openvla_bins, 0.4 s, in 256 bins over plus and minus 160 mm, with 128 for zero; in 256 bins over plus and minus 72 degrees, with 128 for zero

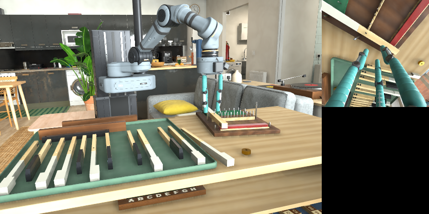R 195 3 950, 4 98 21, 97 1 -23, 45. Base. Camera 303, -4 -98 -21

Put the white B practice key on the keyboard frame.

101 127 113 129 154 133 90 128 128 128
